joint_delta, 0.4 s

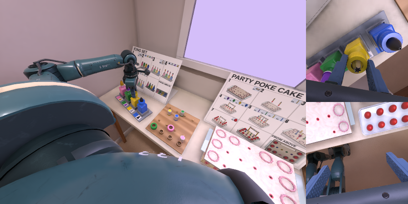R joints 96 87 -70 127 -73 110 -137, 300 -361 293, 0 0 -100, 0 -100 0, 110. L joints 43 79 -46 107 -98 91 150, 390 425 127, -1 0 -100, -81 -58 0, 37. Torso joints 405. Base. Head 38 46. Camera 93 50 534, 55 43 -72, 62 -79 0

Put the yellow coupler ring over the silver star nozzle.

R500499500499500500500500 L494498500498497496565497 B500500500 E499500
